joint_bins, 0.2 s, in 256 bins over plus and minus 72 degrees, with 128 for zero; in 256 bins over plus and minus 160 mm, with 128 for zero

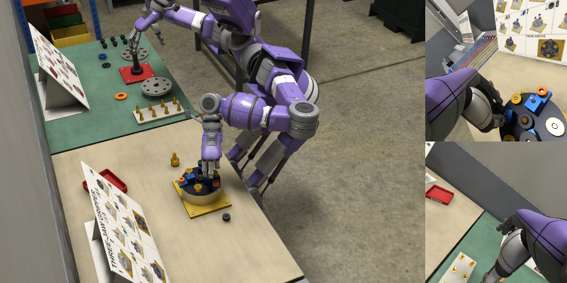R joints 133 48 -51 125 -94 115 -110, 422 -156 331, 0 0 -100, 100 0 0, 96, tips 15 -12 123, 21 106 124, 4 106 125, -13 107 122. L joints 143 81 -107 129 60 -104 107, 428 391 135, 0 0 -100, -43 -90 -1, 18, tips 14 -30 124, 24 -62 125, 6 -64 125, -10 -43 56. Torso joints 357. Base. Camera 888 1447 1211, -32 -70 -64, -90 43 -2

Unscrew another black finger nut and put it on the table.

128 128 128 128 128 128 128 255 128 128 128 128 128 128 128 128 128 128 128 128 131 140 132 130 126 129 114 10 128 128 128 128 128 128 128 128 128 128 128 128 128 128 128 128
